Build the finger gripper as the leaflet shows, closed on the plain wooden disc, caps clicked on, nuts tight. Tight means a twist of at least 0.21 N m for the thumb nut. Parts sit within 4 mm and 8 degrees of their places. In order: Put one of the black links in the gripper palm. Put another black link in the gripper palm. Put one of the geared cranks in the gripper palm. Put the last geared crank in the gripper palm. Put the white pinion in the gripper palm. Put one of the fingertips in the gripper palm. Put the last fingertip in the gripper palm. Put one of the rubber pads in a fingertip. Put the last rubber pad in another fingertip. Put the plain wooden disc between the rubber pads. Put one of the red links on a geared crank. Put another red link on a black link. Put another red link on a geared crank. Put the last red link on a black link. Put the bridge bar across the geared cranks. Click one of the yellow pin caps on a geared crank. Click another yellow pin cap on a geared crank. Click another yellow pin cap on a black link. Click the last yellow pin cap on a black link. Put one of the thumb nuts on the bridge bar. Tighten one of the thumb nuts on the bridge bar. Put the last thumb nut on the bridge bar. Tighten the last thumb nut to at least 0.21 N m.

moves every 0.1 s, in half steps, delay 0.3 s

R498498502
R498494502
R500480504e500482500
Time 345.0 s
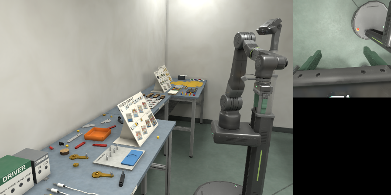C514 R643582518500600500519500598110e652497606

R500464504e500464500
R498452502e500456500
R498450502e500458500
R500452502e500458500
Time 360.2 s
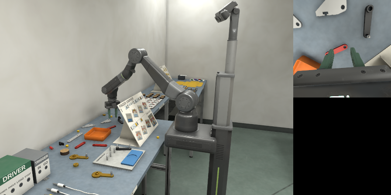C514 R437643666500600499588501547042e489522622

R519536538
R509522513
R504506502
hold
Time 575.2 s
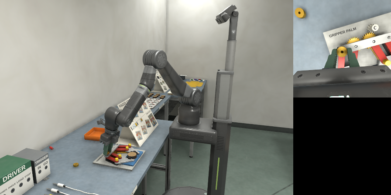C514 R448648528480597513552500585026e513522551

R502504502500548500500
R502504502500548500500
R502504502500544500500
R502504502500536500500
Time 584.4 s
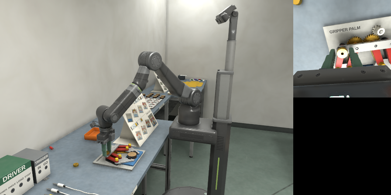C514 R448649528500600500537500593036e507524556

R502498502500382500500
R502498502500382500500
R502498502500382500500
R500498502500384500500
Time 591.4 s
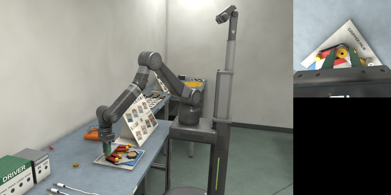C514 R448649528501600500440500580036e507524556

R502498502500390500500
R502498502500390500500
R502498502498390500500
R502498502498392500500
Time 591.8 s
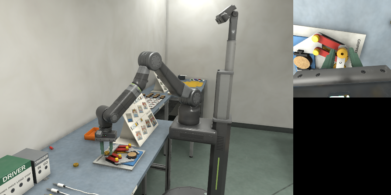C514 R448649528501600500400501499036e506524556

R502498502500392500500
R502498500500390502500
R502498500498390500500
R502498502498394500500
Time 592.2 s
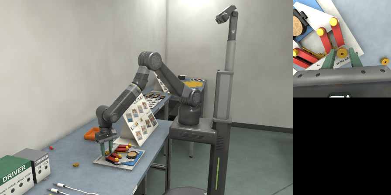C514 R448649528501600500433501426036e506524556

R500498502498412500500
R502498502500434500464
R502498502500462500500
hold
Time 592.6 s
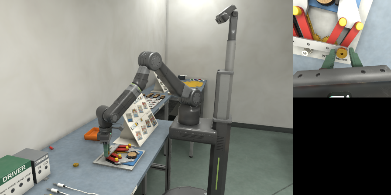C514 R448649528501600500508500400036e507524556

hold
hold
hold
R502498500500508500500
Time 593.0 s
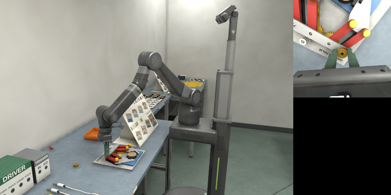C514 R448649528501600500531500405026e506524556

R502498500500550500500
R502498500500594500500
R502498500500614500500
R502498500502618500500
R502498500502618500500
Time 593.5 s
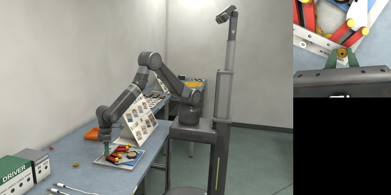C514 R448649528501600500515500401026e506524556

R502498500502618500500
R502498500502618500500
R502498500502618500500
R502498500502618500500
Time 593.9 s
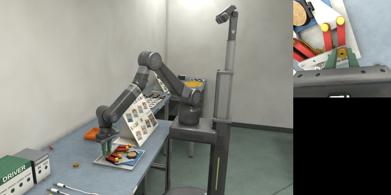C514 R448649528501600500433500425026e506524556

R502498500502618500500
R502498500500618500500
R502498500500618500500
R502498500500618500500
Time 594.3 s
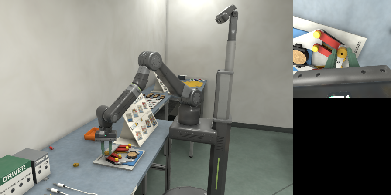C514 R448649528500600500400500495026e507524556

R502498500500618500500
R502498500500618500500
R502498500502616500500
R502498500502616500500
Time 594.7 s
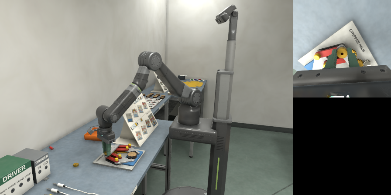C514 R448649528501600500442500582026e506524556

R502498500500618500500
R502498500500618500500
R502496500502618500500
R502496500502618500500
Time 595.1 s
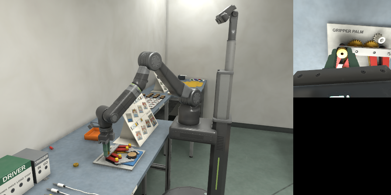C514 R448649528501600500527500596026e506524556

R502496500500618500500
R502496500500618500500
R502496500500614500500
R502496500500598500500
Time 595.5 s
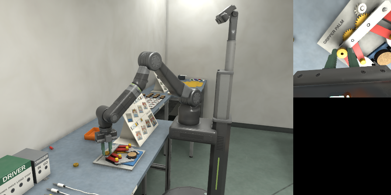C514 R448649528501600500592499538026e506524556

R502496500502576500510
R502496500502542500500
R502496500500514500500
hold
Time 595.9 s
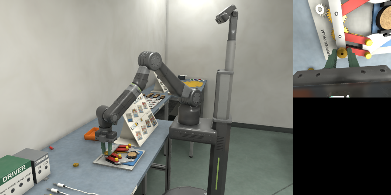C514 R448649528501600500590499457026e506524556

hold
hold
hold
hold
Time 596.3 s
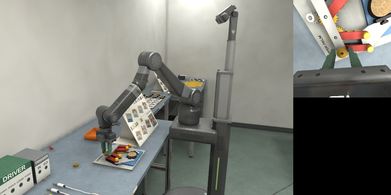C514 R448649528501600500580499441036e507524556

R502498502500450500500
R502498502498400500500
R502500500498384500500
R502498502500382500500
R502498502500382500500
